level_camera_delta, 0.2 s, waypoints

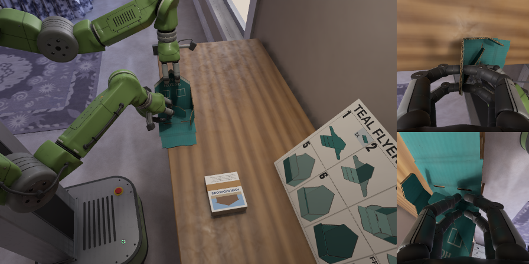R -112 632 593, 30 85 42, -94 35 -4, 3, tips 19 -10 147, 18 10 146, -18 9 147, -18 -9 147. L -86 544 667, 3 99 -15, 15 -16 -98, 0, tips 19 5 128, 18 -9 129, -18 -9 129, -18 6 127. Base. Camera 1406, 1 78 63, 100 -1 0

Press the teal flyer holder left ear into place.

R491500490496506505501t500500500i500500500m500501500r500500500 L499505499500500501500t500486488i499520488m499521486r499483488 B500500500
